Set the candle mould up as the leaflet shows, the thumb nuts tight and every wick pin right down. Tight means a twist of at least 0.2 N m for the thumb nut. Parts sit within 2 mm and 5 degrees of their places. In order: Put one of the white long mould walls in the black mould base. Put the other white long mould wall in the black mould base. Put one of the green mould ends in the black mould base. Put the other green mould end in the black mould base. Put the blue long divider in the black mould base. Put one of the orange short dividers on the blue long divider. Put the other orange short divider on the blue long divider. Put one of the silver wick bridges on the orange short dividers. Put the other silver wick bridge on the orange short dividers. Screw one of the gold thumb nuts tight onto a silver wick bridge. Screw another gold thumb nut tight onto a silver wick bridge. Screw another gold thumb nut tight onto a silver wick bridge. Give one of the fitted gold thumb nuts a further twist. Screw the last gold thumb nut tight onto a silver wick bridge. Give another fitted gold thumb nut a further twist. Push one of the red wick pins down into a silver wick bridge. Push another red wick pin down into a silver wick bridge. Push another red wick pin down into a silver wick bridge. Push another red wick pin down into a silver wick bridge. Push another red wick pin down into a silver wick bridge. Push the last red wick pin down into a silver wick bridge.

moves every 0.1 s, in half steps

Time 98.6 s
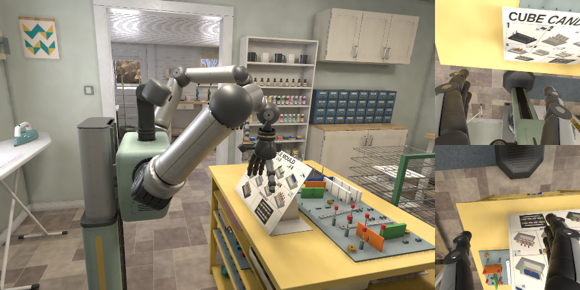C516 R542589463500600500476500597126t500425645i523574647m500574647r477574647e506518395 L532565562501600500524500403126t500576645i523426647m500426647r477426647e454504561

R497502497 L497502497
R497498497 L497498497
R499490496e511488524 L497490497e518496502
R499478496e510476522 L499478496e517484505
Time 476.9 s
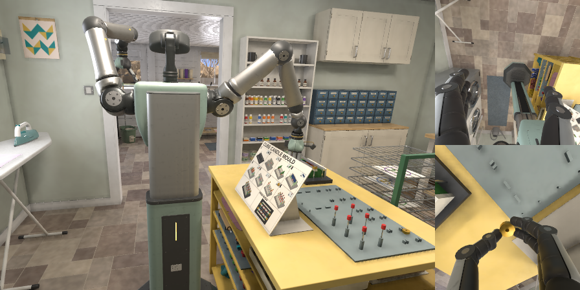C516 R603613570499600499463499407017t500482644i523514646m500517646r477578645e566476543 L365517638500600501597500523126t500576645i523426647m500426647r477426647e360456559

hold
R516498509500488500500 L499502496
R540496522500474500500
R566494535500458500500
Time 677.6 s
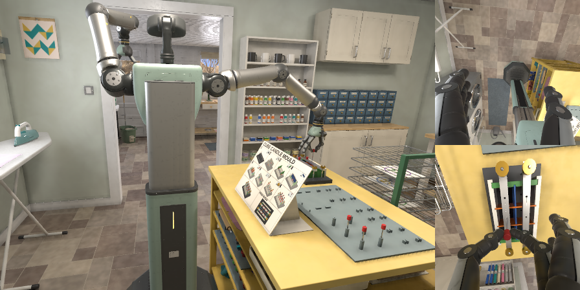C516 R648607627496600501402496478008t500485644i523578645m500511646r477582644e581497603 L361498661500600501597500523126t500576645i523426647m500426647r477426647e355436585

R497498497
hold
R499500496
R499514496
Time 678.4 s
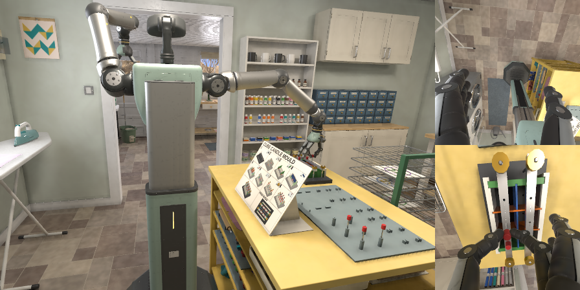C516 R648617627496600501402496478008t500485644i523578645m500511646r477582644e581504603 L361498661500600501597500523126t500576645i523426647m500426647r477426647e355436585

R497536497
R497526497
R497516497
R499510496
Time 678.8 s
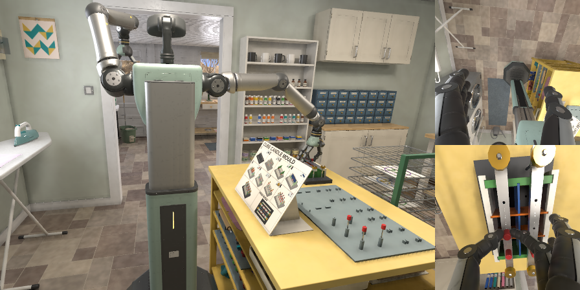C516 R648622627497600501402497478008t500485644i523578645m500511646r477582644e582508603 L361498661500600501597500523126t500576645i523426647m500426647r477426647e355436585

R499510496
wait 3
Rt500508497m500488495
Rt500503499m500496499
Rt500499500m500501500
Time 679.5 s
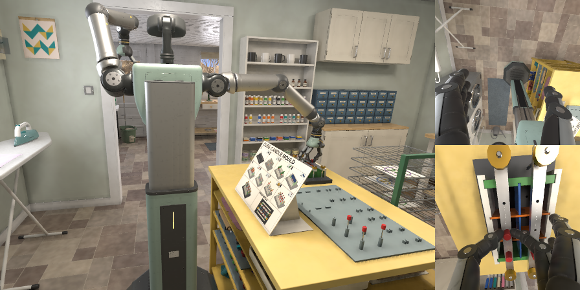C516 R648623627497600501402497478009t500485644i523578645m500512647r477582644e582510604 L361499661500600501597500523126t500576645i523426647m500426647r477426647e355436585

hold
Rt500499500m500501500
Rt500499500
Rt500497500m500503500
Rt500493500i500508496m500508500r500507496
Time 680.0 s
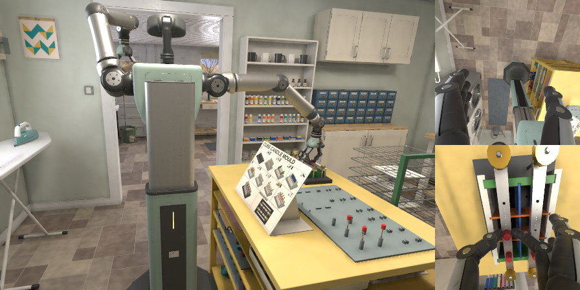C516 R648623627497600501402497478013t500483645i523578645m500513647r477582644e582510604 L361499661500600501597500523126t500576645i523426647m500426647r477426647e355436585

R497498499t500492500i500514492r500512493
Rt500495500i500516490m500505500r500515490
Rt500499500i500513491r500513490
Rt500502500i500511492r500509493
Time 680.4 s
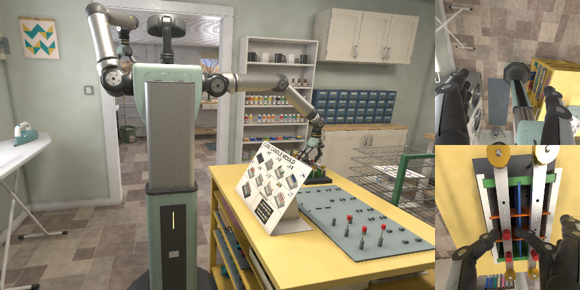C516 R648623627497600501402497478026t500477645i523593636m500520647r477594636e582510604 L361499661500600501597500523126t500576645i523426647m500426647r477426647e355436585

R499494496t500502500r500507494
R499482496i500505496
R499468496i500504497
R499456496r500504496
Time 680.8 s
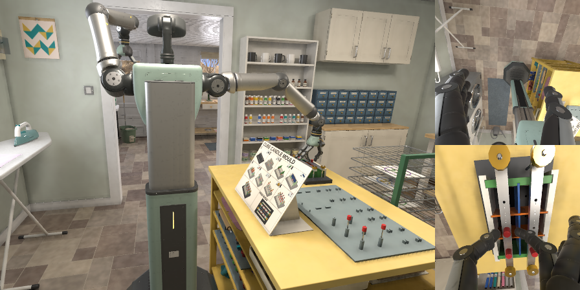C516 R648620627497600501402497478024t500478645i523601630m500520647r477598633e582507603 L361498661500600501597500523126t500576645i523426647m500426647r477426647e355436585

R497452497
R497460497
R497472499r500502498
R499486498
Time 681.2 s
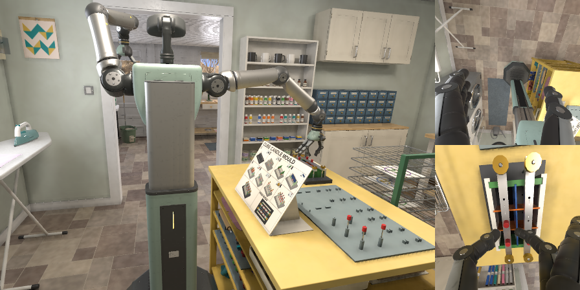C516 R648612627497600501402497478024t500478645i523603629m500520647r477598633e581500603 L361499661500600501597500523126t500576645i523426647m500426647r477426647e355436585

R499494496
R499498496r500502498
hold
hold
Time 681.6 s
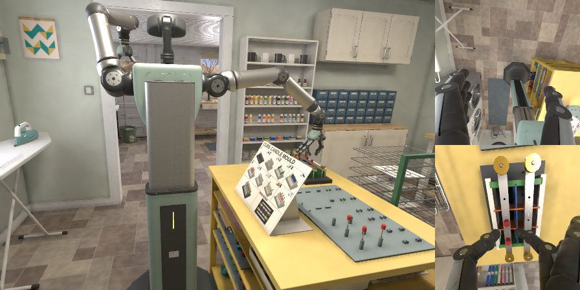C516 R648612627497600501402497478024t500478645i523603629m500520647r477596635e581500603 L361498661500600501597500523126t500576645i523426647m500426647r477426647e355436585

B495500500
B487500500
B478500500
B469501500
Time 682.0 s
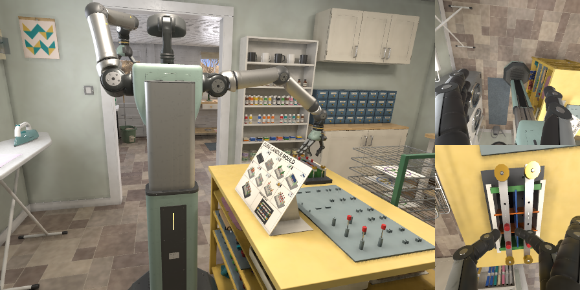C516 R649612623497600500402497479024t500478645i523603629m500520647r477595635e582500598 L362499658500600500597500523126t500576645i523426647m500426647r477426647e356436580

B459501501
B451500501
B446501499
B441502499
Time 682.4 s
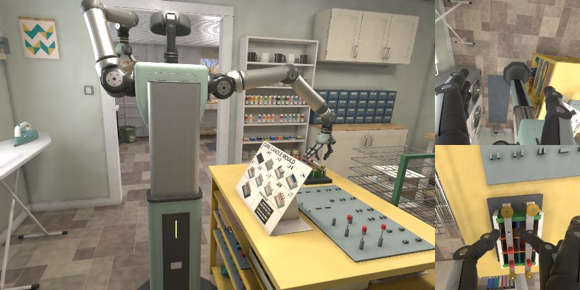C516 R654612603497600501402497479024t500478645i523603629m500520647r477595635e586496577 L367498637500600501597500523126t500576645i523426647m500426647r477426647e358436556

R494496494 B438501499
B435501499
B433501499
B430501499
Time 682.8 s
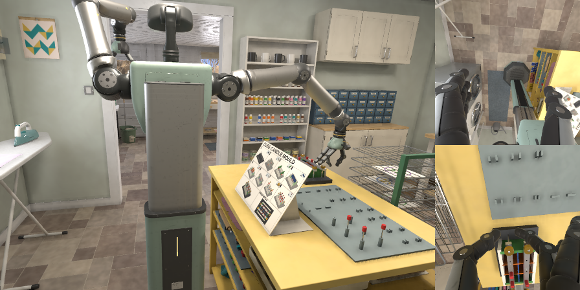C516 R660612575496600501402497479024t500478645i523603629m500520647r477595635e592497549 L373498610500600501597500523126t500576645i523426647m500426647r477426647e364436531

B429500500
R493494488 B433501500
B436501499
B439501499
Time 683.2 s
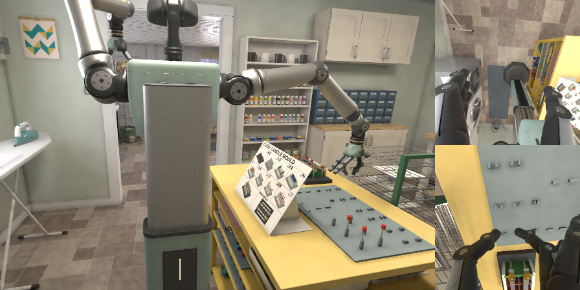C516 R666611544496600502402497479024t500478645i523603629m500520647r477595635e599496520 L380498579500600501597500522126t500576645i523426647m500426647r477426647e371436502

B444501500
B448501500
B456501500
B466501500
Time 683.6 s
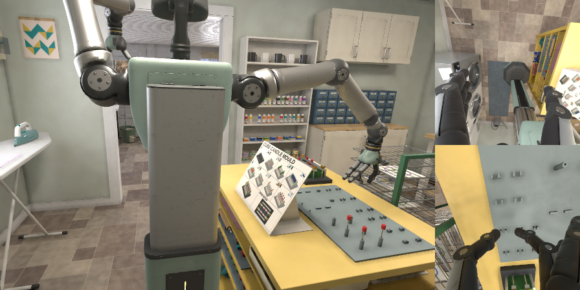C516 R672612523496600501402497479024t500478645i523603629m500520647r477595635e603493499 L386498558500600501597500522126t500576645i523426647m500426647r477426647e375437482

B474501500
B483501500
B491500500
R497504503
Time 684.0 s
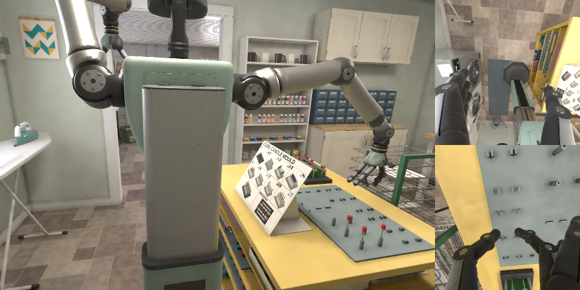C516 R673611515497600501402497479024t500478645i523603629m500520647r477595635e605494491 L386498550500600501597500522126t500576645i523426647m500426647r477426647e377437474

hold
hold
hold
R495496493500500500500
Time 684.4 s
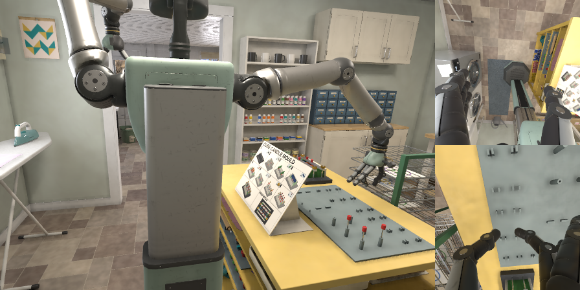C516 R673612516497600501402497479024t500478645i523603629m500520647r477595635e605493491 L386499552500600500597500522126t500576645i523426647m500426647r477426647e377437474

hold
hold
hold
hold
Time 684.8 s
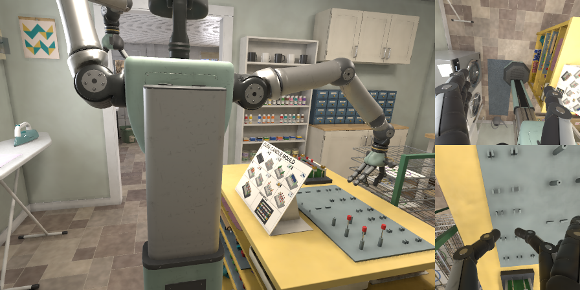C516 R673612515496600501402497479024t500478645i523603629m500520647r477595635e605494491 L387498551500600501597500522126t500576645i523426647m500426647r477426647e377437474

R481500482t500499500m500501500 L497504497
R465500462t500498500
R447498443
R432500425501498497500
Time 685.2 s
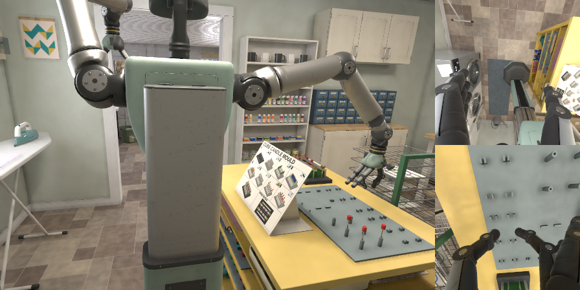C516 R667612509497600501402497479026t500477645i523603629m500521647r477595635e604487487 L387499551500600501597500522126t500576645i523426647m500426647r477426647e376437473

R424502415 L496500495
R418502411
R418502411500500500500
R419502412
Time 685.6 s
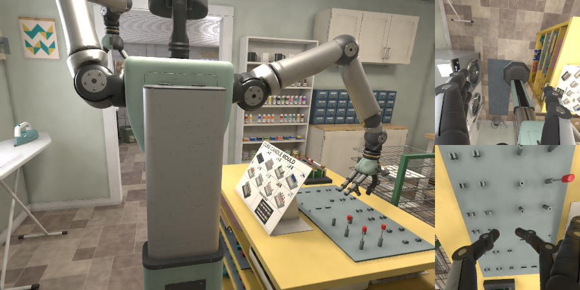C516 R650612491498600501403499478027t500477645i523603629m500521647r477595635e600475481 L386498551500600501597500522126t500576645i523426647m500426647r477426647e377437473

R418502411500498500500
R421502412
R426502420500500500500
R436502430
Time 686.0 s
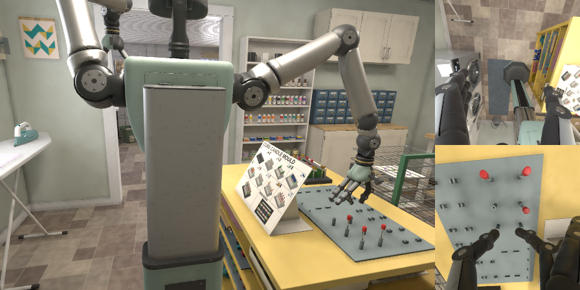C516 R634613473499600501403499477027t500477645i523603629m500521647r477595635e597469476 L386498551500600501597500522126t500576645i523426647m500426647r477426647e377437473

R454502449500500500500
R471502468
R485502482
hold
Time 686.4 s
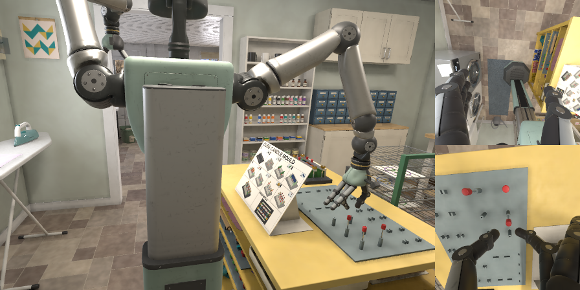C516 R627613465499600501403499477027t500477645i523603629m500521647r477595635e596468475 L386498551500600501597500522126t500576645i523426647m500426647r477426647e377437474

hold
hold
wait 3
R497502497
R497504497
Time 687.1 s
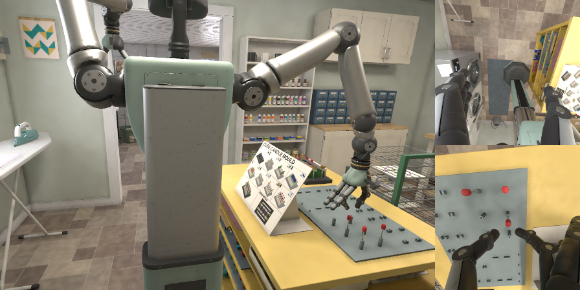C516 R627613465499600501403499477027t500477645i523603629m500521647r477595635e596468475 L386498551500600501597500522126t500576645i523426647m500426647r477426647e377437474

hold
hold
hold
R495518498499498498500
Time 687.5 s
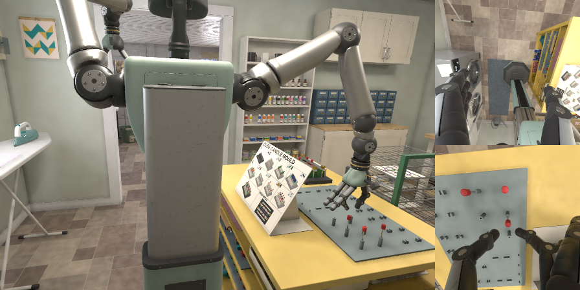C516 R627614465499600501403499477027t500477645i523603629m500521647r477595635e597468475 L386498551500600501597500522126t500576645i523426647m500426647r477426647e377437474

R494536500
R496544499
R497544499
R499534496
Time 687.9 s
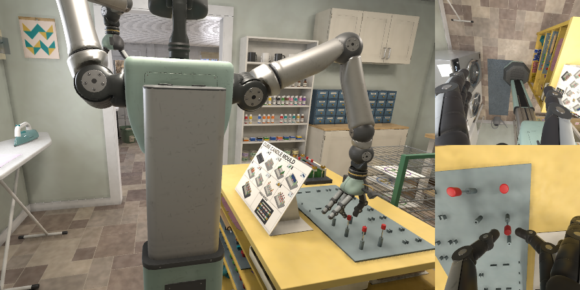C516 R626623466499600501403500476027t500477645i523603629m500521647r477595635e600476476 L387498551500600501597500522126t500576645i523426647m500426647r477426647e377437474

R497524497
R497512497500500500500
hold
R497500497
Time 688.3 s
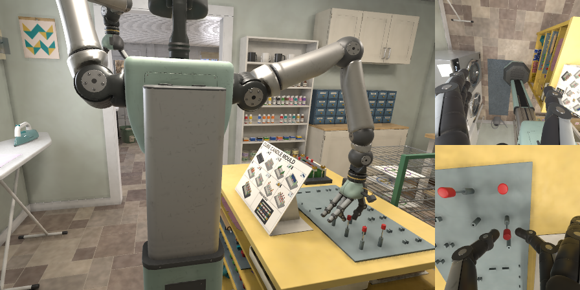C516 R626625466499600500403499476027t500477645i523603629m500521647r477595635e602479476 L386498551500600501597500522126t500576645i523426647m500426647r477426647e377437474

hold
Rt500501500m500498500r500507494
Rt500504500m500494500
hold
Rt500504500m500494499
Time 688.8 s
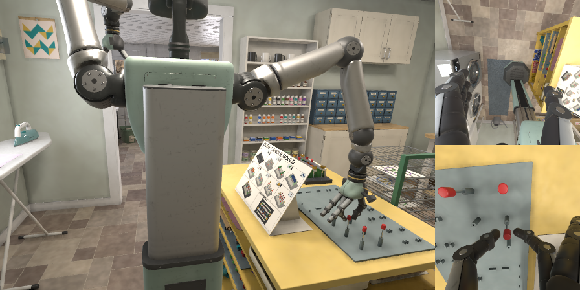C516 R626625466499600500403499476021t500479645i523603629m500517647r477599632e602479476 L387498551500600501597500522126t500576645i523426647m500426647r477426647e377437474

Rt500504500m500494499
Rt500504500m500495500
Rt500504500m500496500
Rt500504500m500496500
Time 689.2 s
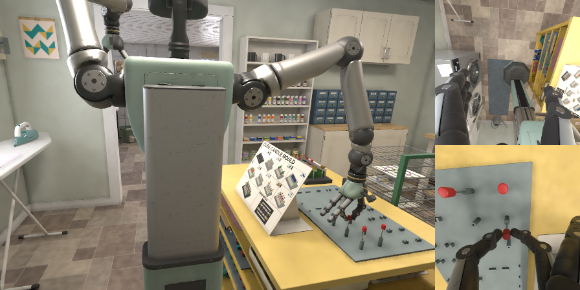C516 R626625466499600500403499476012t500483645i523603629m500512647r477600631e602478476 L386498551500600501597500522126t500576645i523426647m500426647r477426647e377437474

Rt500501500m500497499
Rt500504498i500498502m500491496r500500499
Rt500508497i500494505m500486494r500497503
Rt500509496i500492506m500486493r500494505
Rt500510496i500493506m500486494r500494505
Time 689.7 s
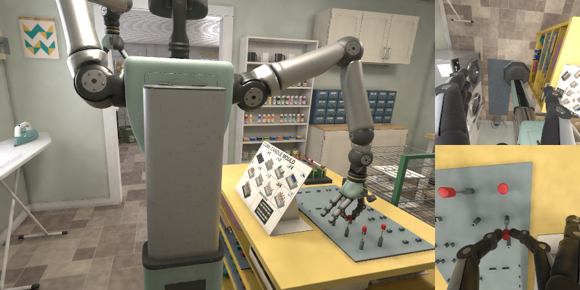C516 R626625466499600500403499476009t500484644i523596634m500510646r477596635e602478476 L387498551500600501597500522126t500576645i523426647m500426647r477426647e377437474

Ri500494505r500494505
Ri500493505m500486494r500495504
hold
Rm500485493r500498501
Ri500495503
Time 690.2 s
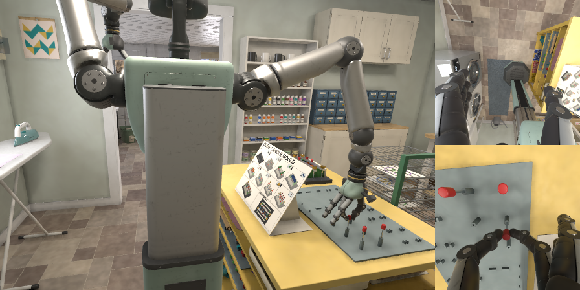C516 R626625466499600500403499476009t500484644i523589640m500510646r477589640e602479476 L386498551500600501597500522126t500576645i523426647m500426647r477426647e377437474

R497498497i500495503r500498501
R497484497i500495503r500496502
R499466496
R499448496i500498501r500495503
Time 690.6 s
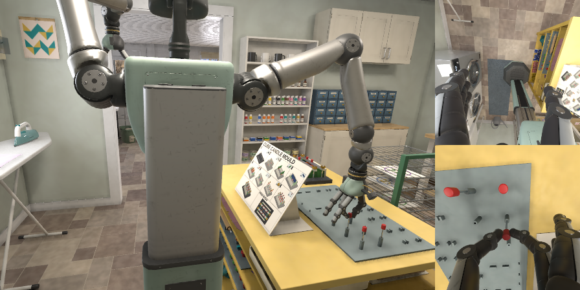C516 R626621466499600500403499476009t500484644i523584643m500510646r477586641e600475476 L387498551500600501597500522126t500576645i523426647m500426647r477426647e377437474

R497436497i500498501r500495502
R497442497
R497458497
R499478496i500498500r500496502
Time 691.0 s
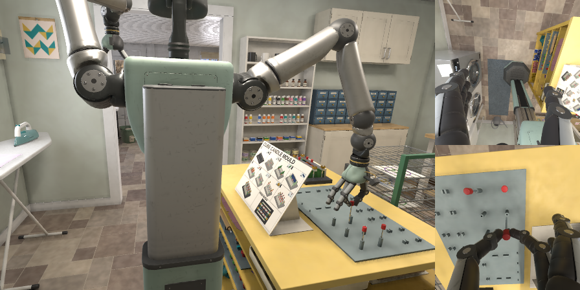C516 R626609466500600500403500476008t500484644i523583643m500510646r477581644e594465475 L386498551500600501597500522126t500576645i523426647m500426647r477426647e377437474

hold
hold
Ri500497501m500485494
hold
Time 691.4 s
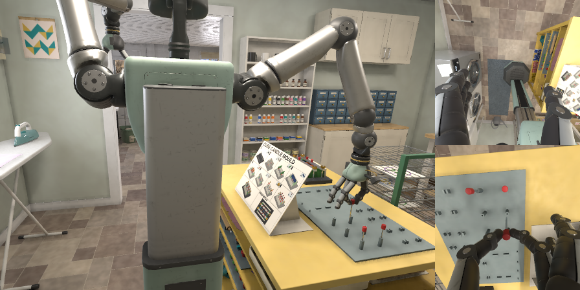C516 R626609466499600500403499476008t500484644i523580644m500510646r477578645e594464475 L387498551500600501597500522126t500576645i523426647m500426647r477426647e377437474

B504500500
B510500500
B518500500
B525499501
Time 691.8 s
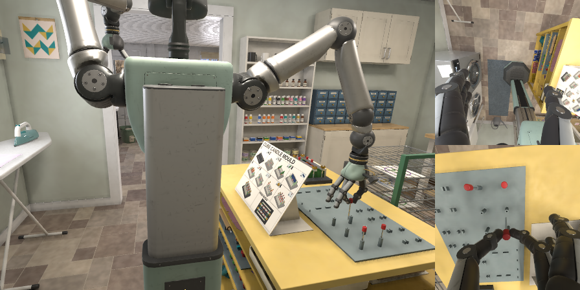C516 R625609469499600501403499476008t500484644i523578645m500510646r477577645e593464479 L386498553500600501597500522126t500576645i523426647m500426647r477426647e376437478

B532499501
B538499501
B545499500
B549499501
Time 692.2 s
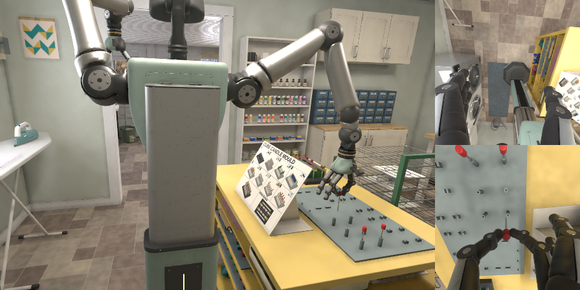C516 R622609485499600501403499476008t500484644i523578645m500510646r477577645e590464495 L382498570500600501597500523126t500576645i523426647m500426647r477426647e372437493

B553499501
B557499501
B559499501
B563499502
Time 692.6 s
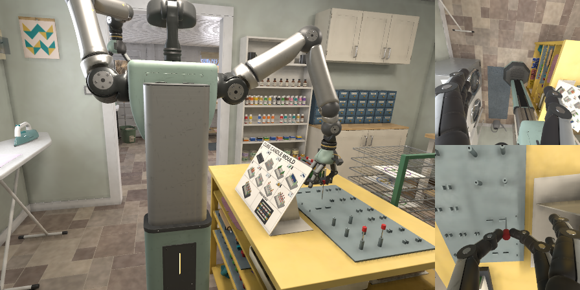C516 R615608511500600500403500475008t500484644i523578645m500510646r477577645e585465519 L374500595501600500597499523126t500576645i523426647m500426647r477426647e368437516

B563499501
B563498501
B563498501
B562498501
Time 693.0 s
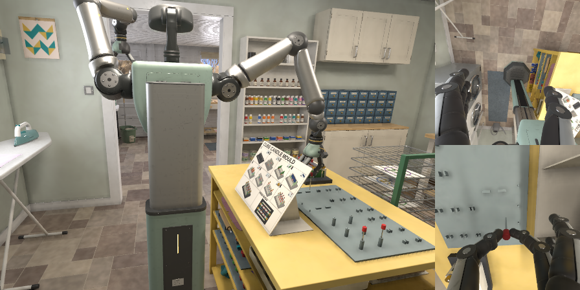C516 R612609537499600501403499475008t500484644i523578645m500510646r477577645e580466546 L371498619500600501597500523126t500576645i523426647m500426647r477426647e362436541

B559499501
B556500502
B552500502
R500502494 B546499501
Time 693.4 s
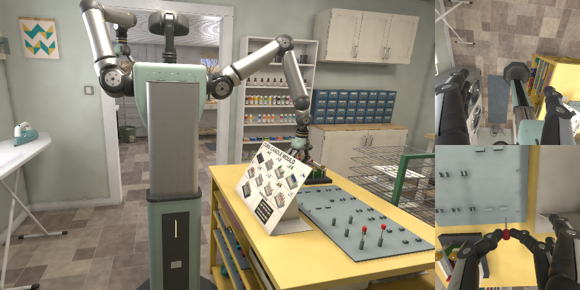C516 R605608562499600500403499475008t500484644i523578645m500510646r477577645e574466570 L364499644500600500597500524126t500576645i523426647m500426647r477426647e356436564

B542498500
B536499500
B529499501
B520500501
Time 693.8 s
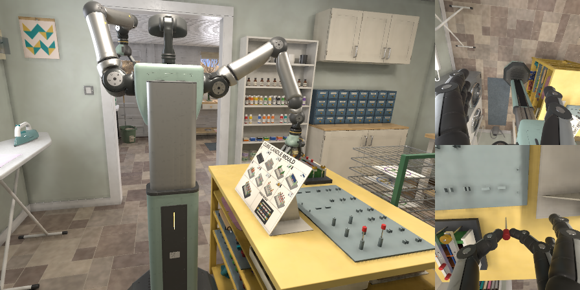C516 R601609577499600501403499475008t500484644i523578645m500510646r477577645e571466586 L360498658500600501597499524126t500576645i523426647m500426647r477426647e354436580

B514500500
B507500500
hold
hold
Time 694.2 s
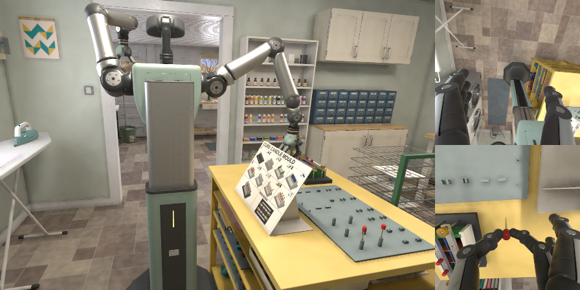C516 R601609582499600500403499474008t500484644i523578645m500510646r477577645e570467590 L360499663500600500597500524126t500576645i523426647m500426647r477426647e355436586

hold
hold
hold
hold
